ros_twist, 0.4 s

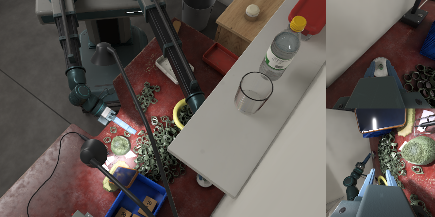R 768 74 120, 49 73 -47, -46 -24 -85, 32. L 964 340 51, 65 -1 -76, 0 -100 1, 32. Camera 1285 80 1399, -42 9 -90, 14 99 3

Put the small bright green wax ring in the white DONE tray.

right_twist: {linear: {x: 0.000, y: 0.000, z: 0.000}, angular: {x: 0.00, y: 0.00, z: 0.00}}
right_gripper: {position: 0.032}
left_twist: {linear: {x: -0.001, y: 0.001, z: -0.012}, angular: {x: 0.01, y: 0.08, z: 0.02}}
left_gripper: {position: 0.032}
